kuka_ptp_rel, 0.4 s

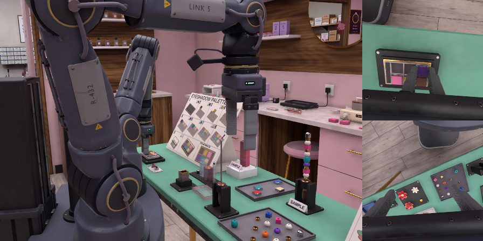R joints -36 -5 -15 105 -20 87 24, 323 -205 293, 0 0 -100, 0 100 0, 110. L joints 48 25 -41 94 19 46 -74, 143 637 34, -1 1 -100, -34 94 1, 21. Torso joints 530. Base. Camera 134 -828 451, 12 97 -19, 99 -12 -2

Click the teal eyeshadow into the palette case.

L: GRIP(36.1)
